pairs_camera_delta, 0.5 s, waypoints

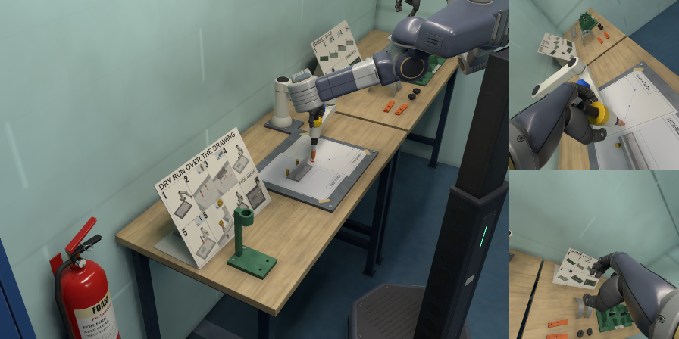R 606 -637 2121, -20 63 75, -56 -70 44, 41, tips 15 19 124, 23 74 125, 6 75 125, -10 40 66, -22 39 59. L 231 -189 1999, 0 83 56, -44 50 -75, 57, tips 15 -11 124, 24 -83 126, 6 -83 125, -10 -41 66, -22 -39 59. Base. Camera 1161, 0 -83 -56

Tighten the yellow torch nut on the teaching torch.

R: position x=+0 y=+0 z=+0 grip=-1 thumb thumb_x=+0 thumb_y=-1 thumb_z=+0 index index_x=+0 index_y=+0 index_z=+0 middle middle_x=+0 middle_y=+1 middle_z=+0 ring ring_x=+0 ring_y=+0 ring_z=+0 little little_x=+1 little_y=+0 little_z=+0 | L: position x=+1 y=-1 z=+0 rotation rx=+0.0 ry=+0.1 rz=+0.0 grip=-29 thumb thumb_x=+1 thumb_y=-11 thumb_z=+0 index index_x=+0 index_y=+9 index_z=+0 middle middle_x=+0 middle_y=+9 middle_z=+0 ring ring_x=+0 ring_y=+0 ring_z=+0 little little_x=+0 little_y=+0 little_z=+0 | base forward=+0 left=+0 turn_left=+0.0
